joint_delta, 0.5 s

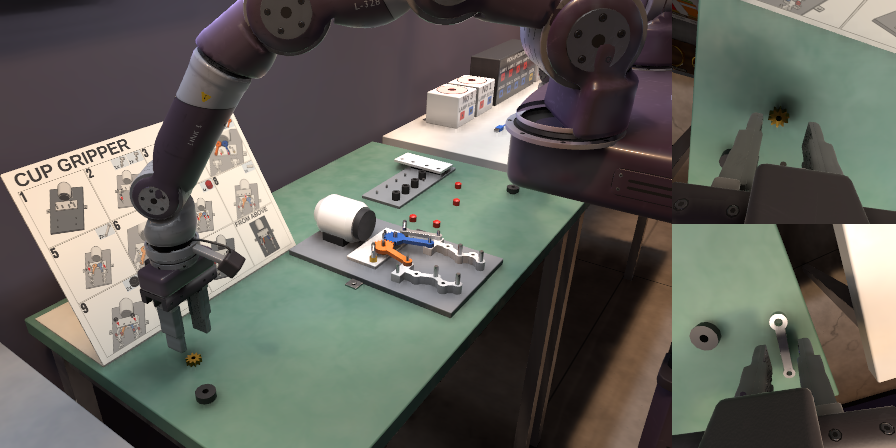R joints 47 43 44 96 -2 -4 -32, 260 -401 45, 0 0 -100, -21 -98 0, 27. L joints 35 67 21 59 0 32 -29, 451 465 49, 0 0 -100, 10 -99 0, 39. Torso joints 930. Base. Camera -127 858 571, 54 -69 -47, -79 -61 -2

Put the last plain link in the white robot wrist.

R503555512458508475489500 B500500500
